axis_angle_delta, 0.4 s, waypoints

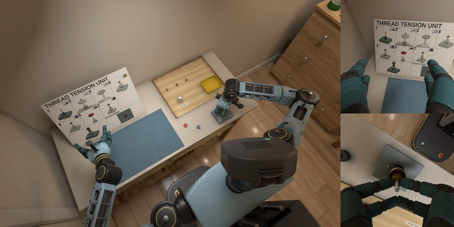R 373 -283 817, 0 -1 -100, -50 86 0, 9, tips 19 -13 109, 19 12 109, -19 5 108, -19 -4 108. L 479 360 1010, 88 9 -47, 11 -99 0, 112, tips 19 66 131, 19 -66 131, -19 -66 131, -19 66 131. Base. Camera 97 206 1822, 36 -21 -91, -51 -86 0

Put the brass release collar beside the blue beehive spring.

right position: 0.0 0.0 0.9; gripper: 0.0; thumb: 0.0 0.2 -0.1; index: 0.0 -0.4 -0.2; middle: 0.0 -0.2 -0.2; ring: 0.0 0.3 -0.2
left rotation: -0.63 -0.43 -0.64 0.1
